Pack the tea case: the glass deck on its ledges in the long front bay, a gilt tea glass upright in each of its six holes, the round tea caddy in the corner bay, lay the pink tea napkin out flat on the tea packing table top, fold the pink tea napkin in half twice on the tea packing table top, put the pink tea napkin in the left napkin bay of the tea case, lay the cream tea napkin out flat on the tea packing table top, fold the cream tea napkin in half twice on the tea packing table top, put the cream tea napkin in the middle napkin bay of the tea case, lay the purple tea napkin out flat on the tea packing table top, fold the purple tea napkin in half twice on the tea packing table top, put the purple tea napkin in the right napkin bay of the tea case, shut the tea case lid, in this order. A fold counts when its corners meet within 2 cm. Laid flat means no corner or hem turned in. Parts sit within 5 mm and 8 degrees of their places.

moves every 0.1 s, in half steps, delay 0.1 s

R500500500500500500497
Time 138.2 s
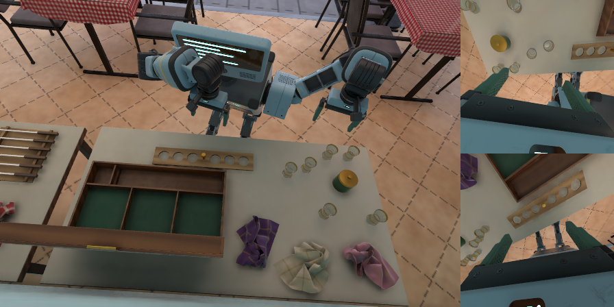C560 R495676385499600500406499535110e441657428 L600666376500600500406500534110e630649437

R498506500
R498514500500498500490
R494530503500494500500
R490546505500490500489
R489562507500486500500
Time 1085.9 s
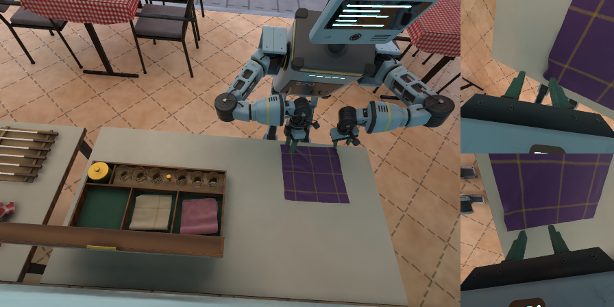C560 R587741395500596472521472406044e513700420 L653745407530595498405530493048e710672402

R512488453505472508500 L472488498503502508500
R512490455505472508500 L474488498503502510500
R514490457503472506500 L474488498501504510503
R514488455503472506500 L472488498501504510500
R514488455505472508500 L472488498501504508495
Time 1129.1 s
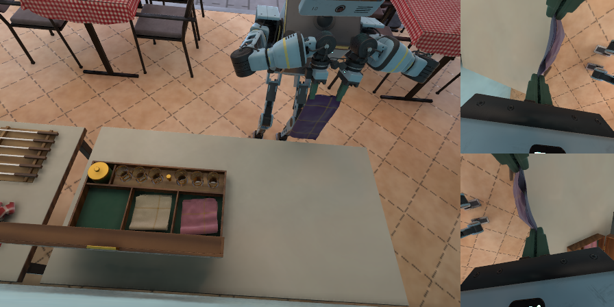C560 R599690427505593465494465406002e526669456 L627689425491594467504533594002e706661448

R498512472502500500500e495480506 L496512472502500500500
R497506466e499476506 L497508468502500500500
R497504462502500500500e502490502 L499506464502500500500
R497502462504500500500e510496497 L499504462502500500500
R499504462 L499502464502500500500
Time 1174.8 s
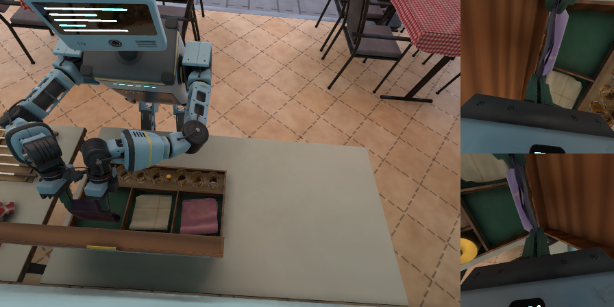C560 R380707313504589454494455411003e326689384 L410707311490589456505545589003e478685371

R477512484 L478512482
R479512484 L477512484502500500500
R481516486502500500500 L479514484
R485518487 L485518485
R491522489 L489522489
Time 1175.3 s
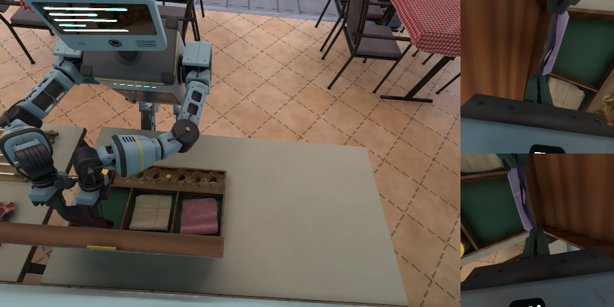C560 R375711309504589455494455411003e324690385 L404710307490590457505544590003e471685372

R495526490 L493524491
R497528492 L495526492
R499528494 L497530494
R499528494 L500530496
R502528496 L500530496
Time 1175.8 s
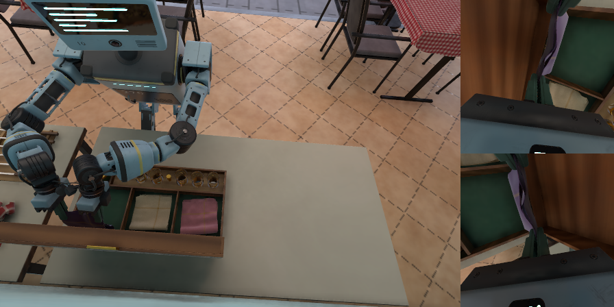C560 R374719307504589455494455411003e324694385 L403718305491590457505544590003e469689372

R502528498 L500528496
R500528498 L502528498
R498526504496500500500 L502526504496500500500
R499522512492500501500 L501522510492500501500
R502516520490500501500 L500520520490500501500
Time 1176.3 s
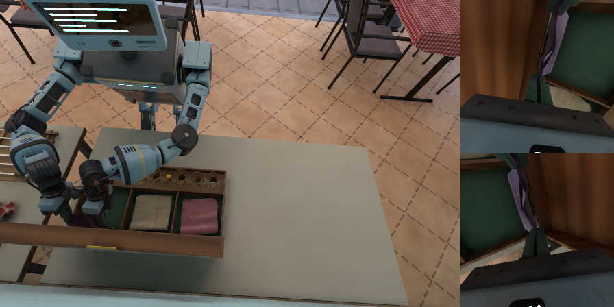C560 R374726307504588452495452412003e322699387 L403726305490588454505546588003e471694372

R502516526488500499500e469514519 L502516524488500501500e534518499
R502518526486500499500 L502516526488500501500
R500518526488500501500 L504516524488500501500
R502518524 L502518524492500501500
R500516522 L502518524
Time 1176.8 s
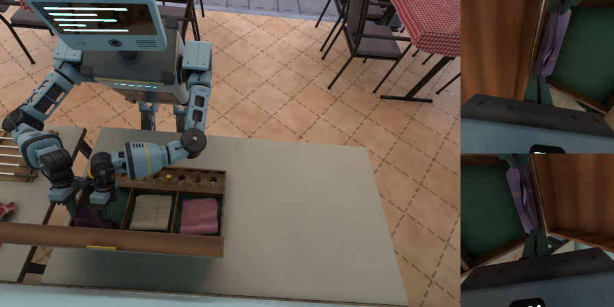C560 R375731314504582443495443418003e315704392 L404730312490583445504556583003e479699373

R500518524 L502518524
R500520524 L502518524
R502520522502500500500 L502520524502500498500
R504518522 L504520522
R502518524502500500500 L502520522502500500500
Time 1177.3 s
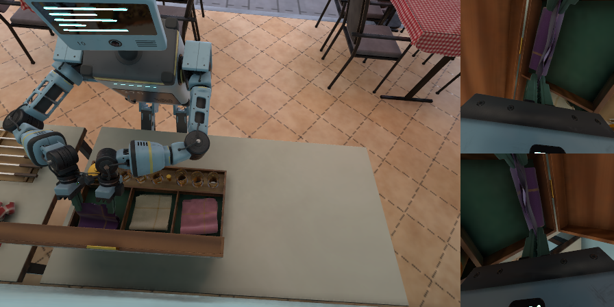C560 R375735320504583444494444417003e312706394 L404735318490583445504555583003e481703373

R502518524 L502520522504500500500
R502520522508500499500 L502520522508500499500
R502520520516500499500 L500520522514502499500
R502522520518500498500 L500522520518500500500
R502522520520500498500 L500522520520500500500
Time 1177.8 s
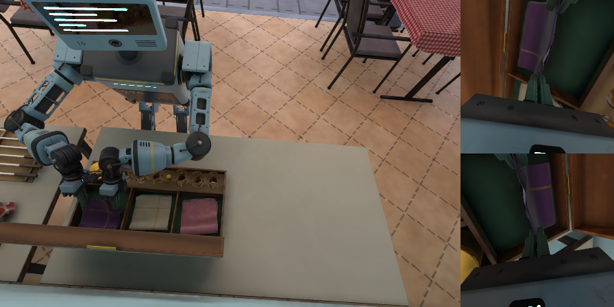C560 R375741326504587450494451413003e311709396 L404740324490587452505548587003e483706374

R502522522522500498500 L500522520520500498500
R502522520522500500500 L502520520520500498500
R504520518520500500500 L502518518522500498500
R504518518520500498500 L503518516522500498500
R501516514520500498500 L501516516520500498500
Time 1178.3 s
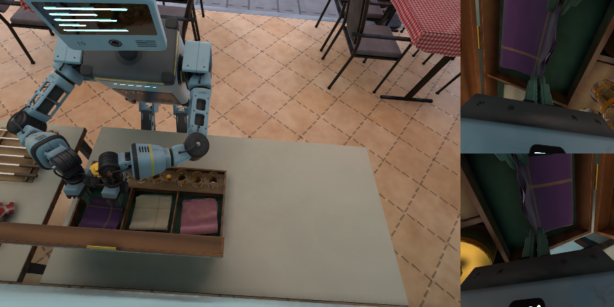C560 R376747332505595470494470405003e314710394 L405747330491596472505528596003e480708375

R501512510518500498500 L501512514516500499500
R501506508512500499500 L501508508512500499500
R501504506508500499500 L500506504508500499500
hold
hold
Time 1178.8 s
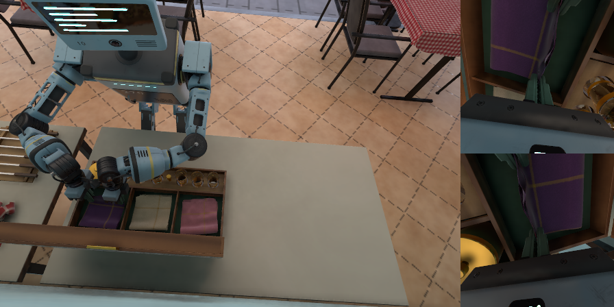C560 R376749334506598480494480402003e316710393 L405749332492598482505519598004e478708375

hold
R500502500500500500514 L500502500500500500508
R498502500500500500509
L500500500
R500498500
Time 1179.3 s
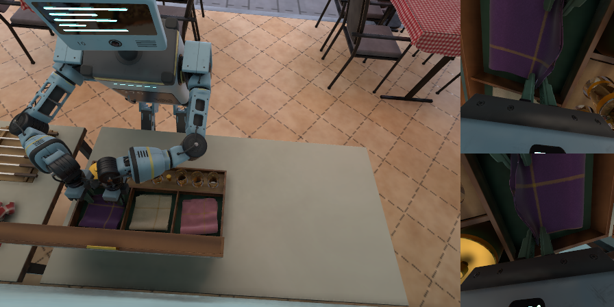C560 R376749334506598480494480402012e316710394 L405749332492598482505519598012e478709375

R502498500500500500511 L500498500500500500511
hold
hold
hold
R500500500500500500512 L500500500500500500512
hold
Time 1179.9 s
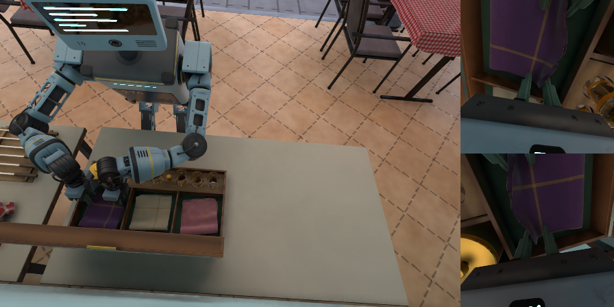C560 R376749334506598480494480402030e316710393 L405749332492598482505519598030e478709375

hold
hold
R500500500500500500511 L500500500500500500511
hold
hold
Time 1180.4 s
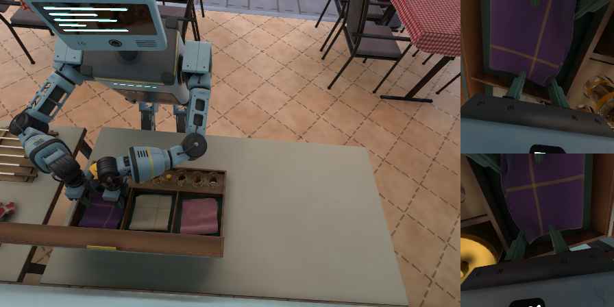C560 R376749334506598480494480402046e316710393 L405749332492598482505519598046e478709375

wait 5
R498498500 L500498500
R498494500 L498494500
R500486498 L498484500
R502476500 L500474500e501482494
R502464500 L500464500e501476494
R500458500 L500458500
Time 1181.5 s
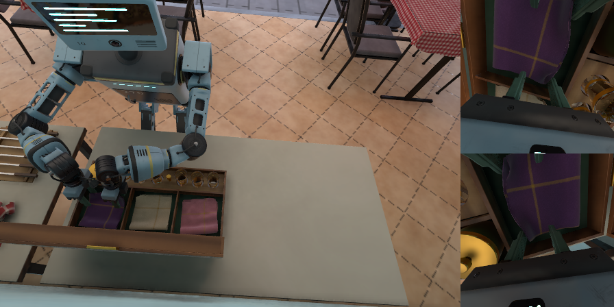C560 R376746334506598480494480402046e316709393 L405745332492598482505519598046e478707374

R500456500 L500458502
R500462502 L500464502
R500470500 L500470500
R500480500 L500480500
R500488500 L500490500
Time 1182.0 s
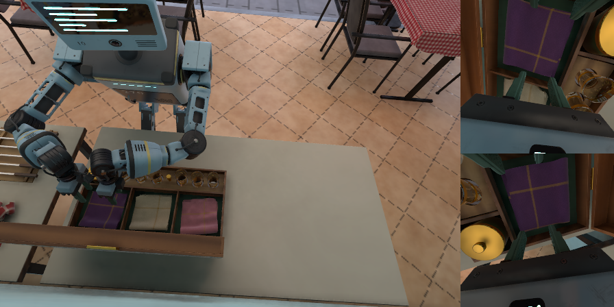C560 R376735334506598480494480402046e316704391 L405735332492598482505519598046e477701373

hold
hold
R498496500 L500494498
R496488502 L502484498498500500505
R497474508 L504468500496500500500
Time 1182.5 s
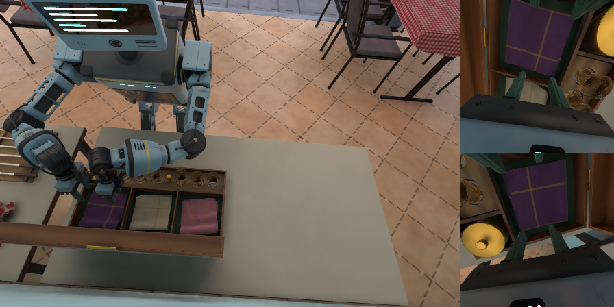C560 R376733334506598480494480402046e316703391 L405733332492598481505519598046e477700373

R495460512e490476499 L508454499496500500500
R493450513e486464499 L510444499496500500500
R491448515e484454501 L510440497494502501500
R493446517e484448503 L510440495494506497500e512450495
R494446519e482446506 L514448495493512493505e514442495
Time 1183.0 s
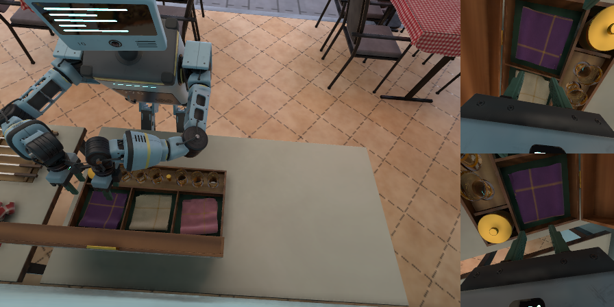C560 R374720338506598480494480402046e313692391 L407718331492597476508524597051e479691372

R494448523e483446508 L517450492491520491500e514450497
R496452526e485450509 L519450492489524489508e514460499
R499456532e487460509 L521454492489526489500e518456500
R499458536e485462511 L521456490489526487503e522452504
R497458538e481452518 L521454490489528487500e520456504
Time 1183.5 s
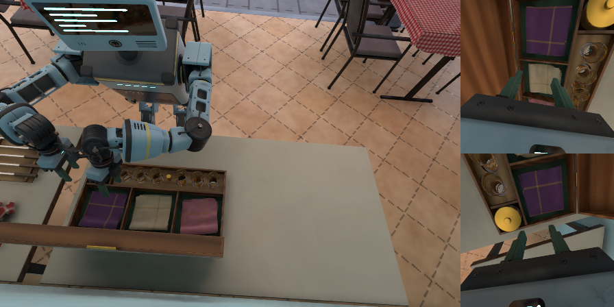C560 R373708345506598480494480402046e309682393 L412706329495595469528531591062e483681371

R495460541e480454520 L521454492491528487503
R494462543 L523456492491526487500
R496464545502500500500 L523458490489526489504
R498464544e486466519 L523458490489526489500
R500462542e488448523 L523456492489526487503
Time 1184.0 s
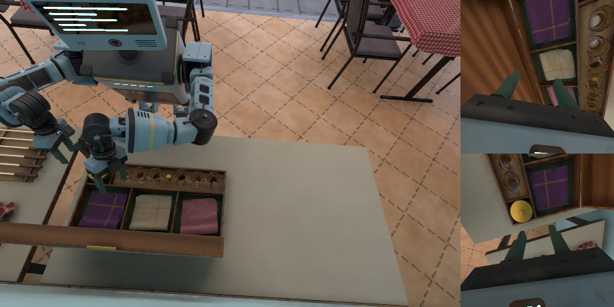C560 R372697357506598480494480402046e304672397 L418694327497592461554534577069e488671373

R498462544e490458521 L524456494489526487500
R498464542e489474517 L521458490489526489503
R498464542502500500500e491474517 L519462486489526489500
R496460543e492462523 L519460484489526487503
R494460545e492462525 L519460484489524485500
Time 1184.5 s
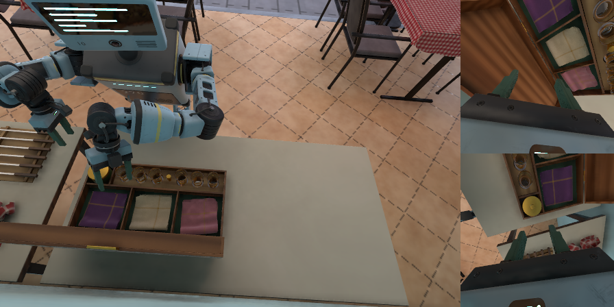C560 R371685370506598480493481402046e301660404 L425681324497587451577533554078e494663375

R496462545e492472521 L516462481489524485503
R497466540e495478516 L514466475489524485500
R499472532502500500500 L514464473489522483503
R500482522 L516464473487522483500
R499488514 L514464473487524483503
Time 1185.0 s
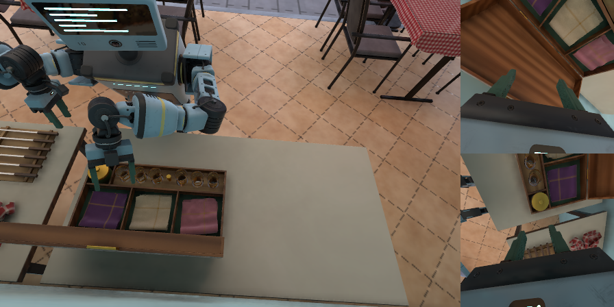C560 R370677380506598481493481402046e299654408 L429671318499582442592524532084e495658377

R501494508 L516466471489524483500
R500498502 L514468471489522483503
L513468469487522485500
L513468467487522485503
L511470463489522485500
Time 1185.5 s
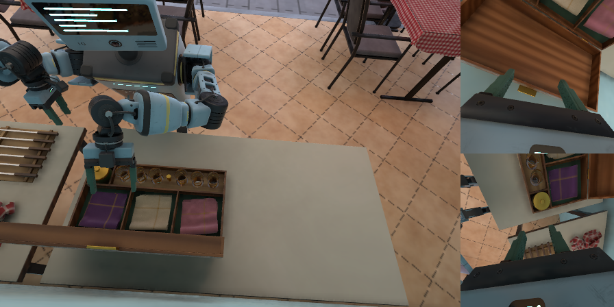C560 R370676381506598481494482402046e299653409 L433662309497575434599511509093e496655378

L508474457489520487500
L504482450491512491500
L501488444494506495500
L499490438496504496500
L499492436496504496503
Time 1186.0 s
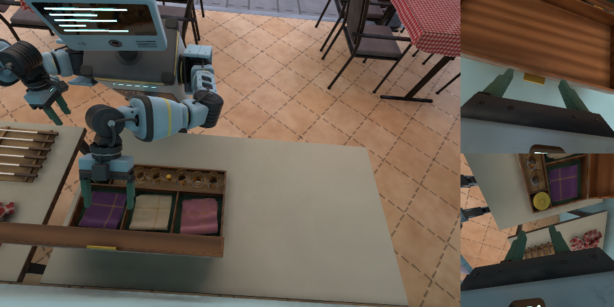C560 R370676381506598481494482402046e299653409 L435657295496571430600503497093e490653378

L499494442494502497500
L498496452494502499500
L497498464496502498500
L498500478
hold
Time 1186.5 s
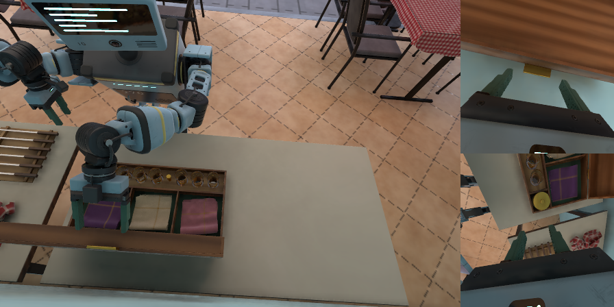C560 R370676381506598481494482402046e299653409 L434656284496569427600500495096e480653377

L500498498
hold
hold
L498502498
L499506494500500500497
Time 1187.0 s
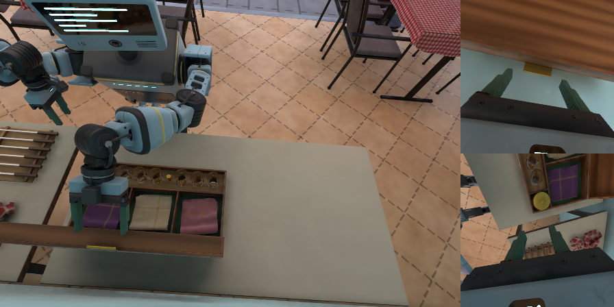C560 R370676381506598481494482402046e299653409 L434656283496568427600500495096e479653377

L499510488500500500507
L501514484500500500506
L498516482
L500518480500500500496
L500518478
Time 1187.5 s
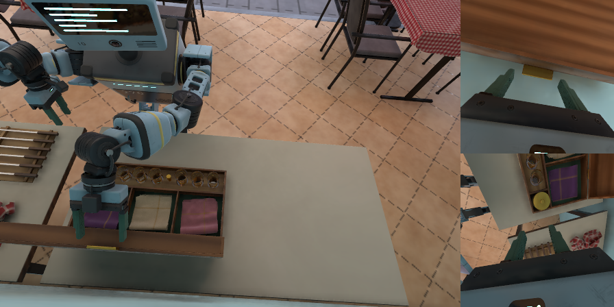C560 R370676381506598481494482402046e299653409 L434659279496568427600500495085e476654377

L500518478
L500518480
L499514484500500500497
L499510488
L499506492
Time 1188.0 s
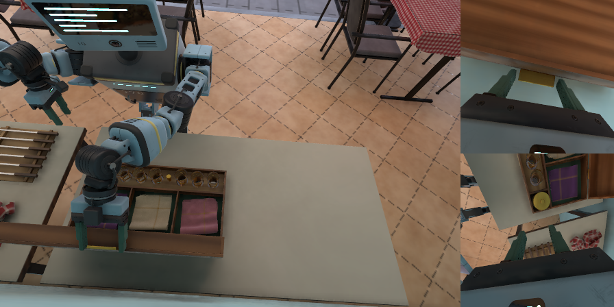C560 R370676381506598481494482402046e299653409 L434664274496569427600500495082e467656377

hold
hold
L500498500498500500494
hold
L500500500
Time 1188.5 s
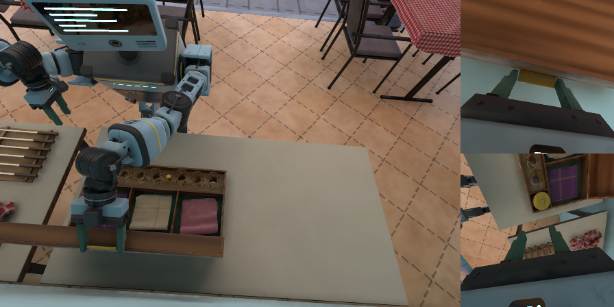C560 R370676381506598481494482402046e299653409 L434664273496568427600500495076e467656377

hold
L500500500500500500494
L500500500
L500500500500500500496
hold
L500500500500500500494
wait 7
L500500504
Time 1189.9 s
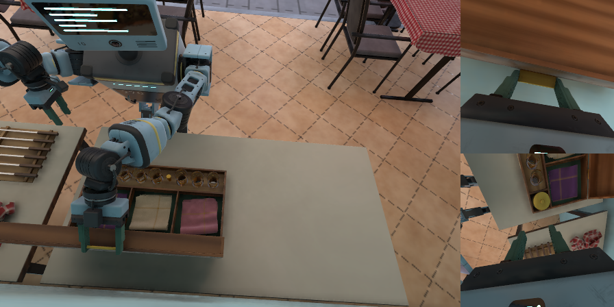C560 R370676381506598481494482402046e299653409 L434664273496568427600500495070e468656377

L501498510502500500500
L500496518
L500496526
L501494534504500500500e546494500
L501494540
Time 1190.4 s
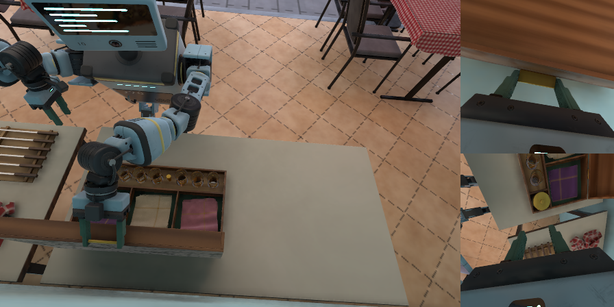C560 R370676380506598481494482402046e299653409 L434664277496568427600500495070e474657376

L504494544506500499500
L504496546
L502498546504500500500
L502498546504500500500
L502500544506500499500
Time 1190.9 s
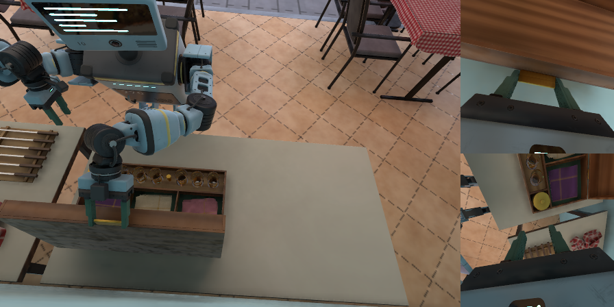C560 R370676381506598481494482402046e299653409 L435662290496570429600500495070e489656377

L502500542506500499500
L502502544
L502502544504500500500
L502504544506500499500
L502506544506500499500e523494506
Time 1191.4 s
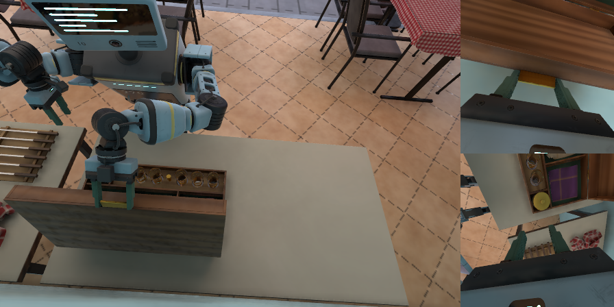C560 R370676381506598481494482402046e299653409 L436663301496572431600500495070e495656377

L502508544
L502508544504500500500
L504510542506500499500
L504510542506500499500
L502512542
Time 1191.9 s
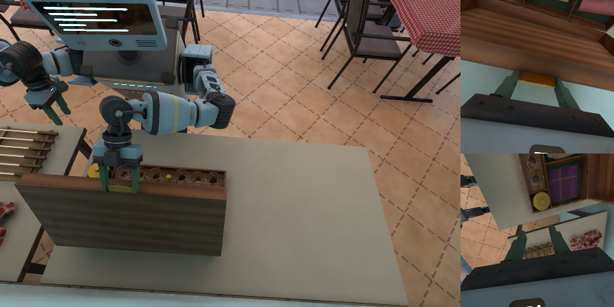C560 R370676381506598481494482402046e299653409 L437665314496575434600500495070e503656379

L502512542504500500500
L501514540506500499500
L503514538
L503516540504500500500
L503518540506500499500
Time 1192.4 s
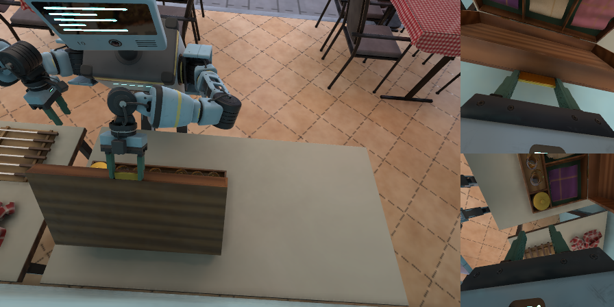C560 R370676381506598481494482402046e299653409 L437669324496576435600500495070e507657380

L501520538
L501520538504500500500e512500505
L501522538506500499500
L501522536
L503518530504500500500
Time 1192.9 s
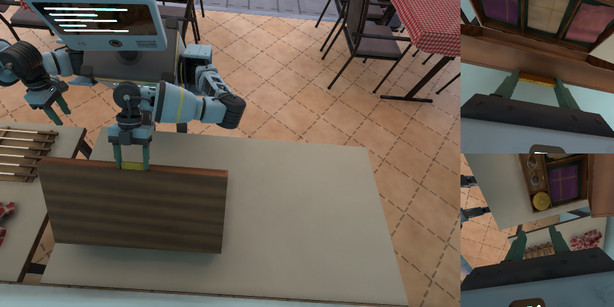C560 R370676381506598481494482402046e299653409 L438675336496578438600500495070e511659381

L502516524
L501510516
L501506510502500500500
hold
hold
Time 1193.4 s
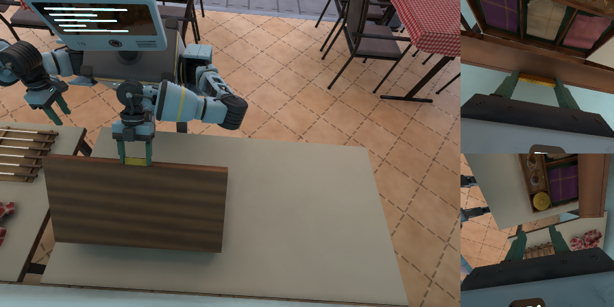C560 R370676381506598481494482402046e299653409 L438677340496579439600500495070e512660381

L500500500
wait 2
L500502502
L501506506
L501510514502500500500
L502516520504500500500
L500520526e509490507
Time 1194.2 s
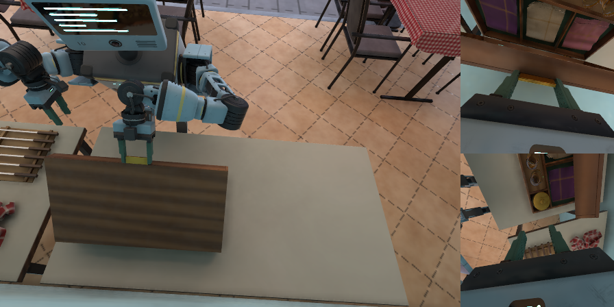C560 R370676381506598481494482402046e299653409 L438679342496579439600500495070e513660381

L501526530504500500500e511482511
L501528534504500500500e511492507
L503528534504500500500e508502503
L503528532506500499500
L503528530
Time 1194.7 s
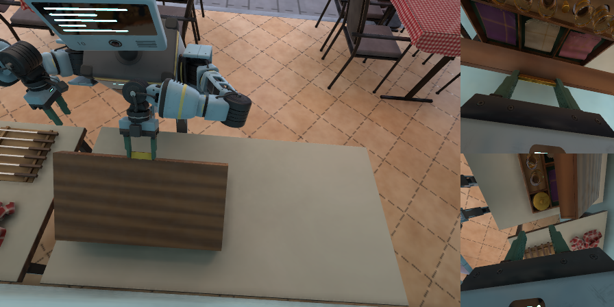C560 R370676380506598481494482402046e299654409 L439687352497581442600500495070e516660383

L501530530504500500500
L501532530504500500500
L500534528504500500500
L500534528504500500500
L500534528504500500500
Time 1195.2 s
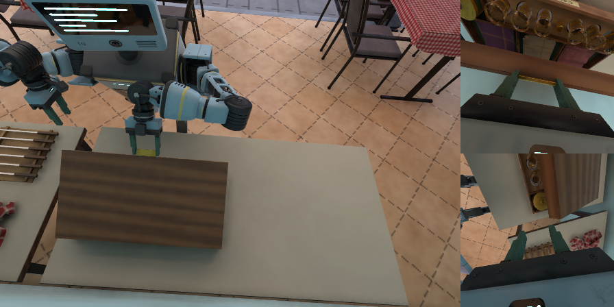C560 R370676381506598481494482402046e299653409 L439696360497583444600500495070e517663382

L500536528504500500500
L500534526504500500500
L500536524506500499500
L500538524
L500538522504500500500
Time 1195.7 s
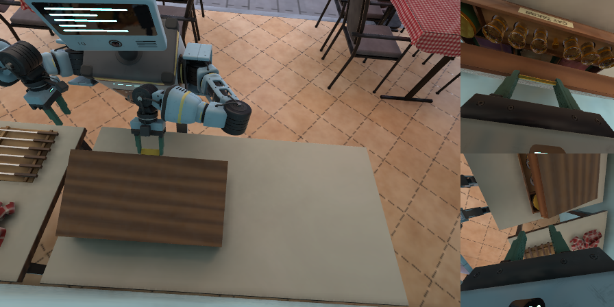C560 R370676381506598481494482402046e299653409 L440707366497585447600500495070e517668381

L500538520504500500500
L500540520504500500500
L500540518504500500500
L499540516504500500500
L501540516504500500500e498514498
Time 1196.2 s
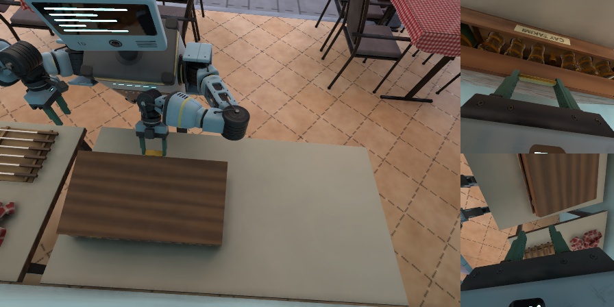C560 R370676381506598481494482402046e299653409 L440718371497586449600500495070e516674380

L501538514504500500500e500514498
L501534512506500499500
L499532512
L501524508
L501520508
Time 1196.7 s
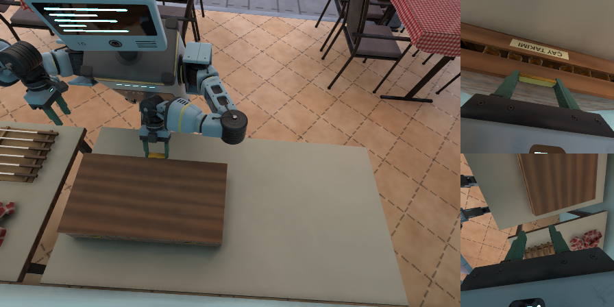C560 R370676380506598481494482402046e299653409 L440728374497587451600500495070e516679379

L501516506504500500500
L500512504
L500506504
L498504504
hold
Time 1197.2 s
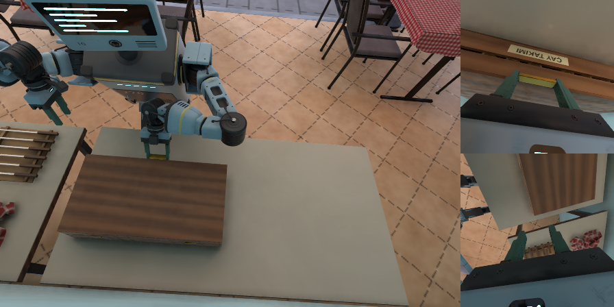C560 R370676380506598481494482402046e299653409 L440731375497588452600500495070e516681379

hold
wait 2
L498500502
L498502502502500500500
L498504502
L498504502
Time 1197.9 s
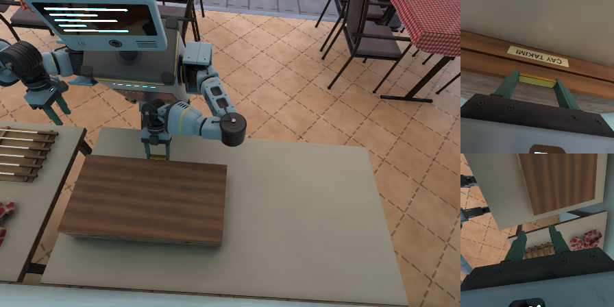C560 R370676381506598481494482402046e299653409 L440732375497588452600500495070e516682379

L498504502502500500500
L498504502
L498502502502500500500
L498502502
L498502502502500500500
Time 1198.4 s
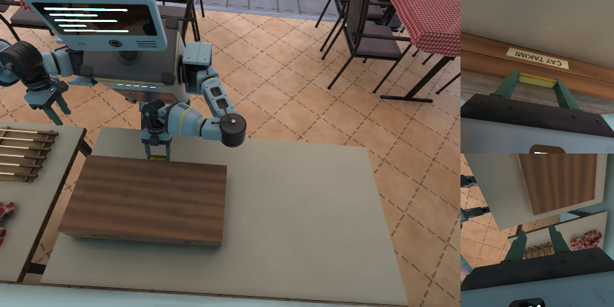C560 R370676381506598481494482402046e299654409 L440734375497588453600500495070e516683379

L498504502
L500504504
L500498502
hold
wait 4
L500500502502500500514
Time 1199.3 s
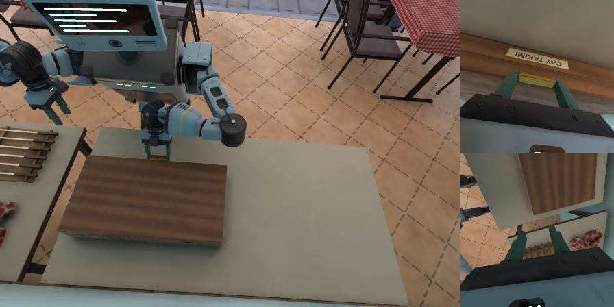C560 R370676380506598481494482402046e299654409 L440734375497588453600500495070e516683379

hold
hold
hold
L500500500500500500508
hold
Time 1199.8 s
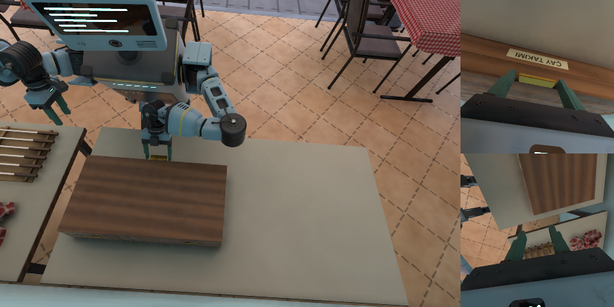C560 R370676381506598481494482402046e299653409 L440734375497589454600500495092e516683379

L500500500500500500504
hold
L500498500502500500500
L500494502
L498486504504500500500
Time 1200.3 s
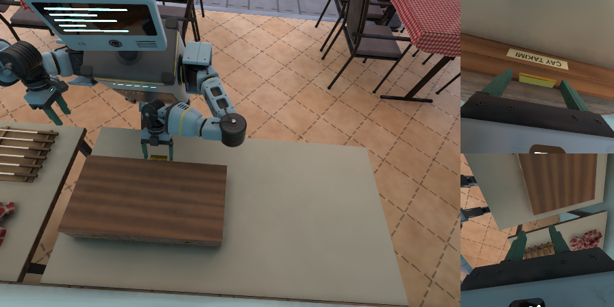C560 R370676381506598481494482402046e299654409 L440733375497589454600500495096e516683379

L498474504506500499500
L501464506508500499504
L503458508510500499500
L507456509512500499500
L511456509514500499500
